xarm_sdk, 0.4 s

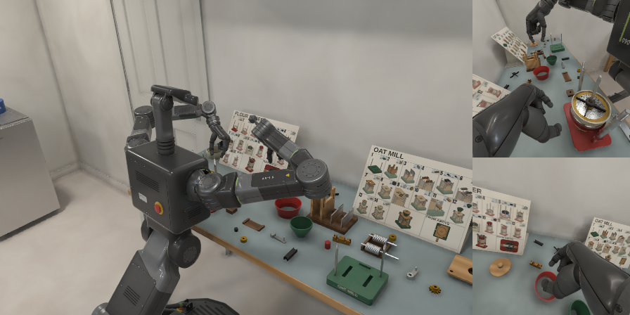R 418 -164 261, 9 33 -94, 97 -26 0, 18, tips 15 24 124, 15 70 126, 6 43 74, -10 40 66, -21 39 59. L 390 164 193, -45 -9 -89, -21 98 0, 23, tips 15 -20 124, 15 -73 125, 7 -44 74, -10 -40 66, -21 -39 60. Base. Camera -655 -1058 991, 61 64 -46, 70 -71 -6
right.set_servo_cartesian([417.6, -164.0, 261.4, 180.0, -19.9, 74.9])
right.set_gripper_position(157)
right.move_thumb(14.9, 23.8, 124.2)
right.move_index(14.8, 69.9, 125.7)
right.move_middle(6.3, 43.3, 73.8)
right.move_ring(-9.6, 40.4, 65.9)
right.move_little(-21.5, 39.0, 59.4)
left.set_servo_cartesian([389.8, 164.4, 192.6, 179.7, -27.6, -168.0])
left.set_gripper_position(205)
left.move_thumb(15.0, -20.3, 124.2)
left.move_index(14.8, -73.4, 125.0)
left.move_middle(6.6, -43.6, 74.0)
left.move_ring(-9.6, -40.4, 66.2)
left.move_little(-21.0, -39.1, 59.7)
base.move(0.0, 0.0, 0.0)

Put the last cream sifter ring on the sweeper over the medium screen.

right.set_servo_cartesian([417.2, -163.6, 261.7, 180.0, -20.0, 74.9])
right.set_gripper_position(159)
right.move_index(14.8, 68.9, 124.8)
right.move_middle(6.2, 43.5, 74.1)
right.move_ring(-9.7, 40.6, 65.1)
right.move_little(-21.3, 38.9, 59.3)
left.set_servo_cartesian([426.5, 217.0, 200.9, 180.1, -27.8, -151.6])
left.move_thumb(14.8, -20.2, 124.2)
left.move_index(14.7, -73.4, 125.0)
left.move_middle(6.6, -43.7, 74.2)
left.move_ring(-9.7, -40.4, 66.3)
left.move_little(-20.8, -39.0, 59.6)
